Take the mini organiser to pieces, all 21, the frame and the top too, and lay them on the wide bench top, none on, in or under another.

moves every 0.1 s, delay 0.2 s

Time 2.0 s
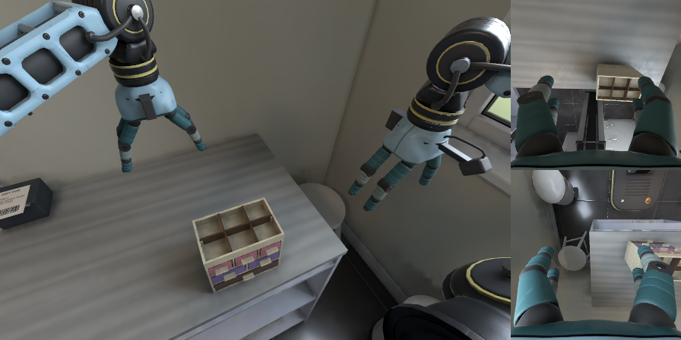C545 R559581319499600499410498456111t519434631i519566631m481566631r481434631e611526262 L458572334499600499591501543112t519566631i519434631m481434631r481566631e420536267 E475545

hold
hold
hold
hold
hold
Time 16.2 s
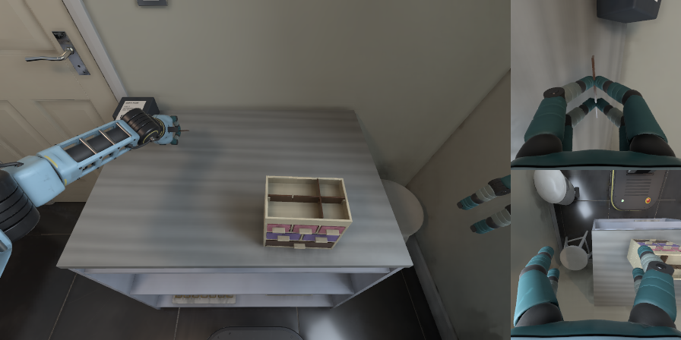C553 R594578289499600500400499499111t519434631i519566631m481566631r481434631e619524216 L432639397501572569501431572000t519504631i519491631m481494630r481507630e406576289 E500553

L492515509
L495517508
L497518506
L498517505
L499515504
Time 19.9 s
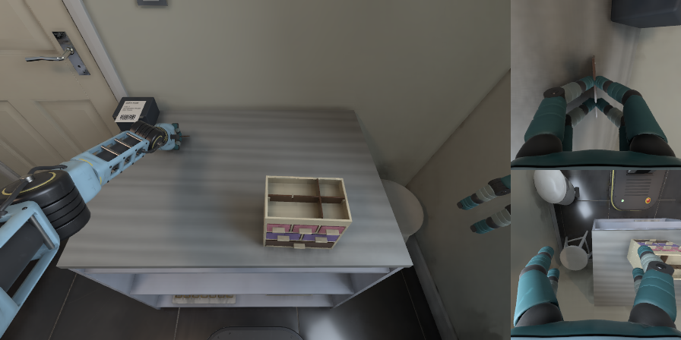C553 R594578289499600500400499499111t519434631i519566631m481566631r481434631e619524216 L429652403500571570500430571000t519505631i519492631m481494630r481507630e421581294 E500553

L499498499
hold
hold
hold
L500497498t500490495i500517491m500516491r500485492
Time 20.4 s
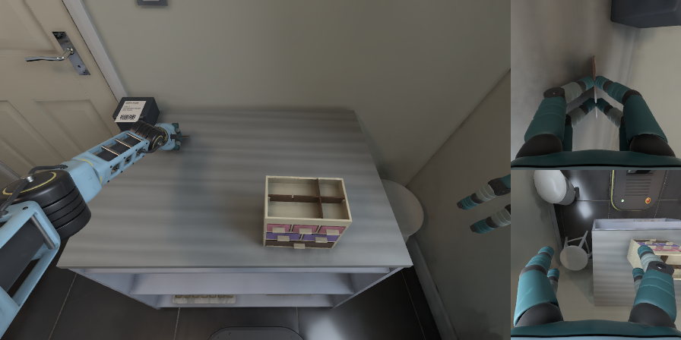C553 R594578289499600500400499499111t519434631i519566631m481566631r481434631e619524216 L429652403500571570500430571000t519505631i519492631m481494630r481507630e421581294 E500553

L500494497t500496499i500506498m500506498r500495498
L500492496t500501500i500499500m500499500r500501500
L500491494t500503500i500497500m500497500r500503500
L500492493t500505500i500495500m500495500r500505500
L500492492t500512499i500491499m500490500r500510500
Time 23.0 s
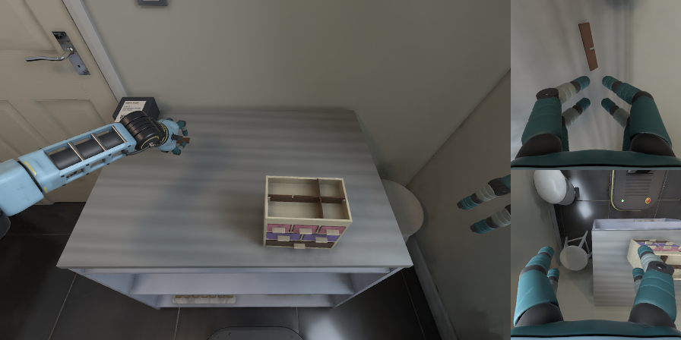C553 R594578289499600500400499499111t519434631i519566631m481566631r481434631e619524216 L444633383508577563525437574016t519516631i519484631m481484631r481516631e398572285 E500553

L544474468492522510500
L545474467492522510500
L545474467492523510500
L545474467491523510500
L545475466491523511500
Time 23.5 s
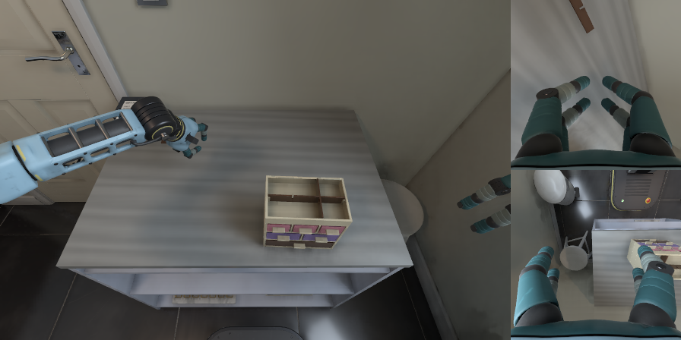C553 R594578289499600500400499499111t519434631i519566631m481566631r481434631e619524216 L460625372513584553551449569016t519516631i519484631m481484631r481516631e398567287 E500553

L545475466491522511500
L545475466492522510500
L545475466492522510500
L544474467492522510500
L544474467492522511500e532481519
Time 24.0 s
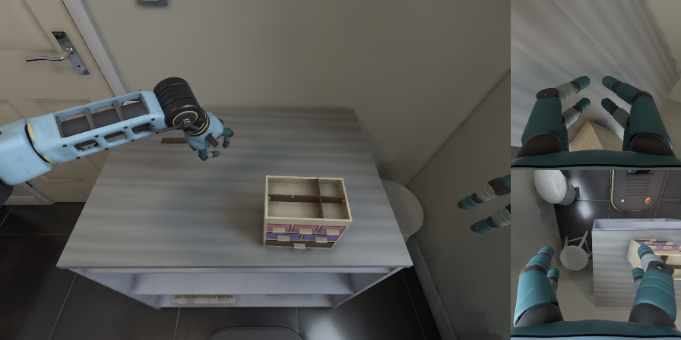C553 R594578289499600500400499499111t519434631i519566631m481566631r481434631e619524216 L477616359514591540576464555016t519516631i519484631m481484631r481516631e404562292 E500553

L544474467492522511500
L545474467491522510500
L544474467491522510500
L543474467491522510500
L539477470492522510500
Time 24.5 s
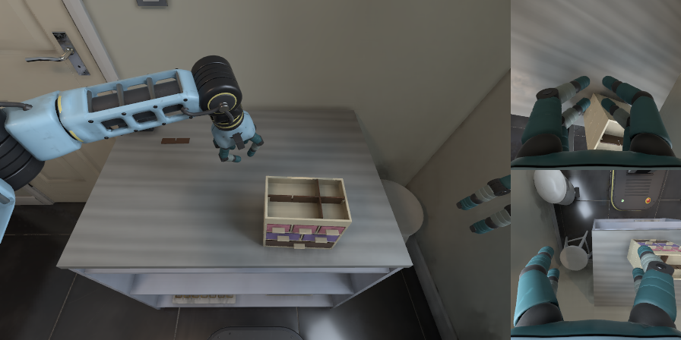C553 R594579289499600500400499499111t519434631i519566631m481566631r481434631e619524216 L494607346510596526592481533016t519516631i519484631m481484631r481516631e416556299 E500553

L533481474492522510500
L527485480492521510500
L524488482493520509500
L530490479494515506500
L539491474495509503500
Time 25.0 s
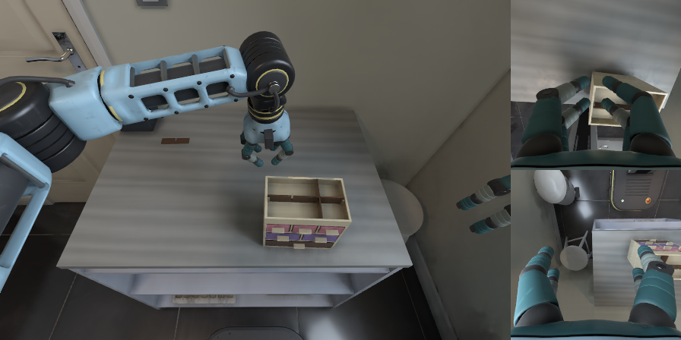C553 R594579289499600500400499499111t519434631i519566631m481566631r481434631e619524216 L508600335502599514600497506016t519516631i519484631m481484631r481516631e431550304 E500553

L547496470495504501500
L551501468495501501500
L548508471494500500500
L543512475494500500500
L533515481495500499500
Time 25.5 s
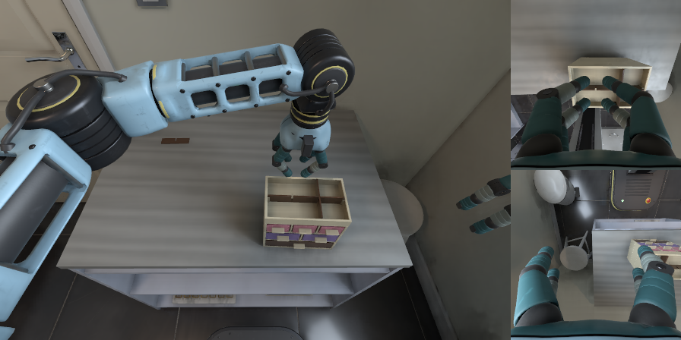C553 R594579289499600500400499499111t519434631i519566631m481566631r481434631e619524216 L524598325499600506600502496016t519516631i519484631m481484631r481516631e447548304 E500553

L524517486
L515520490
L508522494
L503521497
L501518498
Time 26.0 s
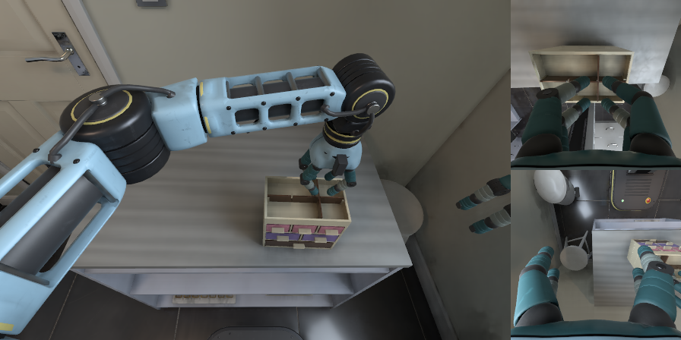C553 R594579289499600500400499498111t519434631i519566631m481566631r481434631e619524216 L535604319499600500600501496016t519516631i519484631m481484631r481516631e459551301 E500553

L500512499
hold
hold
hold
hold
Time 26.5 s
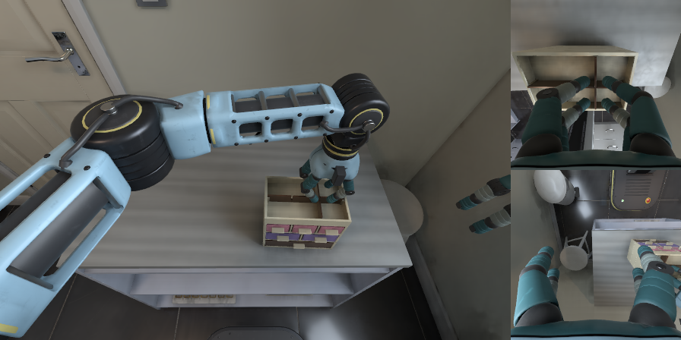C553 R594579289499600500400499499111t519434631i519566631m481566631r481434631e619524216 L536610318499600500600501495016t519516631i519484631m481484631r481516631e461554301 E500553

hold
hold
L498500499
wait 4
L498502499
L498504499
L498506499
L499507499
L499507499
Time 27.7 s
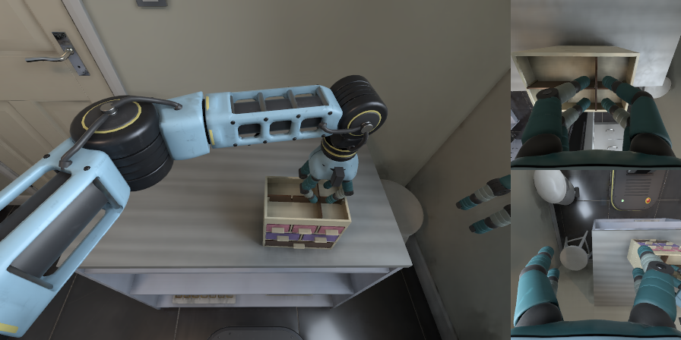C553 R594579289499600500400499499111t519434631i519566631m481566631r481434631e619524216 L536611318499600500600501496016t519516631i519484631m481484631r481516631e460555301 E500553

L499507499
L499508499
L499508499
L499506499
hold
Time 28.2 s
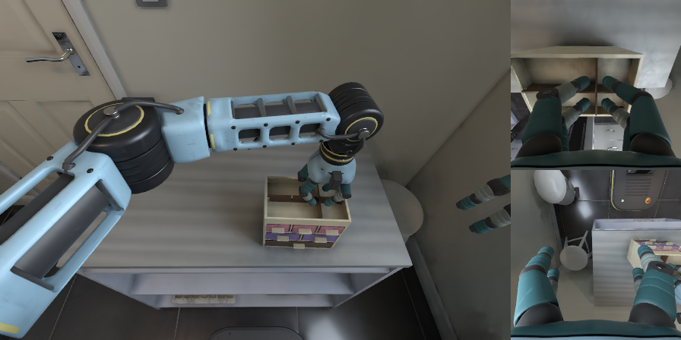C553 R594579289499600500400499499111t519434631i519566631m481566631r481434631e619524216 L536614318499600500600501495016t519516631i519484631m481484631r481516631e460556301 E500553

hold
hold
Lt500497500i500502500m500503500r500498500
Lt500495500i500504500m500504500r500496500
Lm500504500
Lt500495500i500504500m500504500r500496500
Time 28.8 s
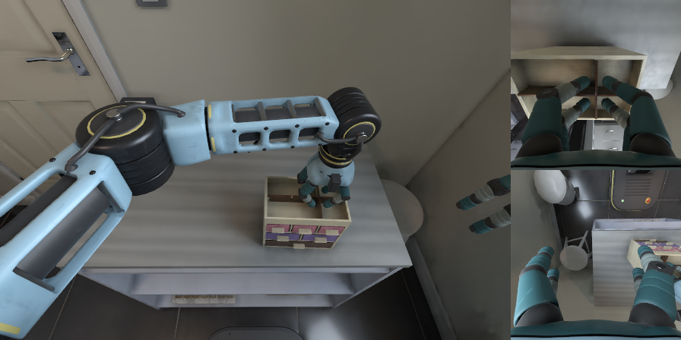C553 R594579289499600500400499499111t519434631i519566631m481566631r481434631e619524216 L536616318499600500600501495015t519516631i519484631m481484631r481516631e460557301 E500553

Lt500495500i500504500m500504500r500496500
Lt500495500i500504500m500504500
Lt500495500i500504500m500504500r500496500
Lt500496500i500504500m500504500r500496500
Lt500500499i500499500m500504500
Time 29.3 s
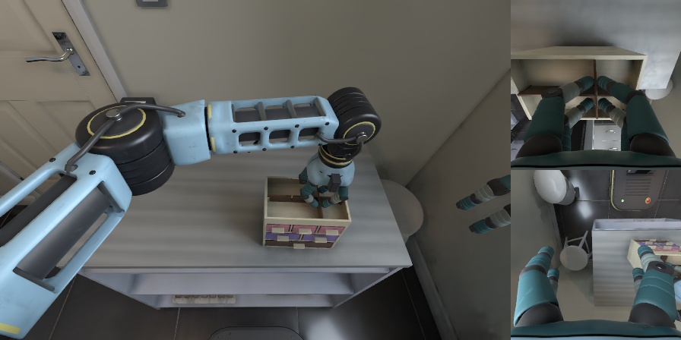C553 R594579289499600500400499499111t519434631i519566631m481566631r481434631e619524216 L536616318499600500600501495002t519508631i519490631m481490631r481511631e460557301 E500553

Lt500497499i500504499m500503499r500497499
Lt500492496i500511495m500509495r500491495
Lt500487494i500518491m500516491r500484491
Lt500487493i500519490m500517490r500482490
Lm500516491r500483491
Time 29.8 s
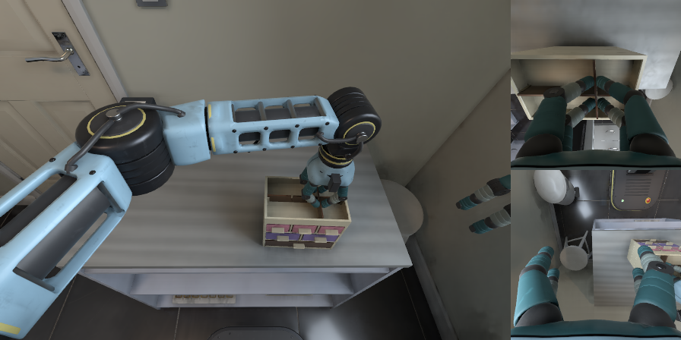C553 R594579289499600500400499499111t519434631i519566631m481566631r481434631e619524216 L536615318499600500600501495000t519506631i519491631m481494630r481509631e460557301 E500553

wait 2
L498497499t500488494
L498495499
L498493499
L498492499
L498492499
L498491499
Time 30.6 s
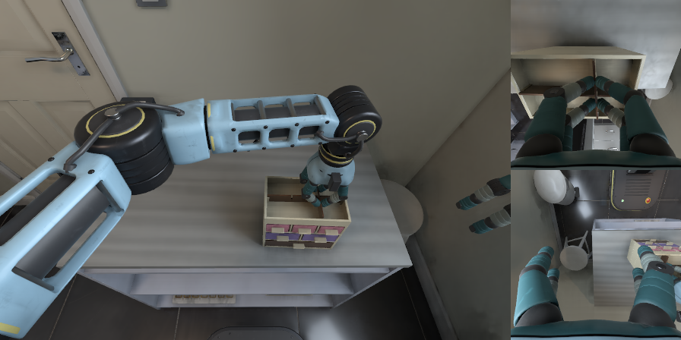C553 R594579289499600500400499499111t519434631i519566631m481566631r481434631e619524216 L536615318499600500600501495000t519505630i519492631m481494630r481508630e460556301 E500553

L498491499
L499491499
L499491499
L499491498
L499491498
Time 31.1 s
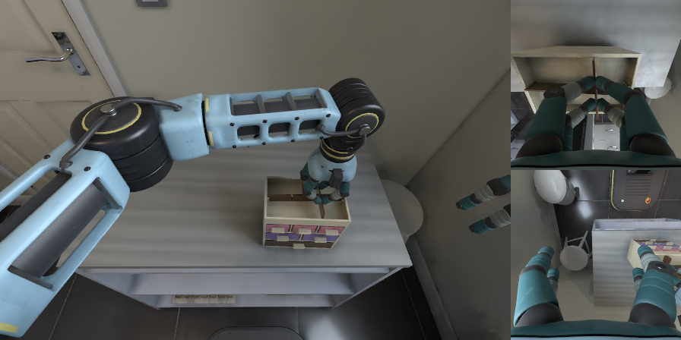C553 R594579289499600500400499498111t519434631i519566631m481566631r481434631e619524216 L536612318499600500600501496000t519505630i519492631m481494630r481508630e460555301 E500553

L499491498
L499491498
L499493498
L499495498
hold
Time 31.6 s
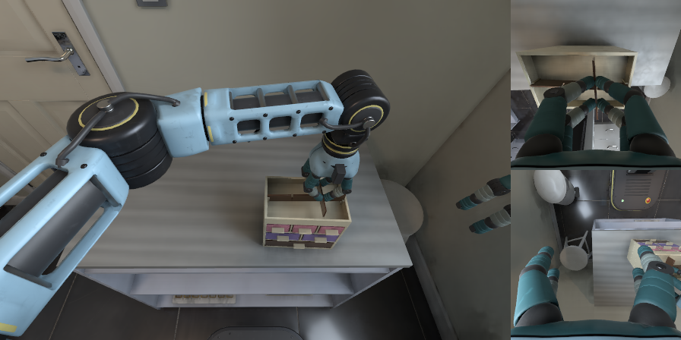C553 R594579289499600500400499499111t519434631i519566631m481566631r481434631e619524216 L536608318499600500600501496000t519505630i519492631m481494630r481508630e460553301 E500553

hold
hold
L496495501500500501500
L492491503
L485484508
L479480513500499500500
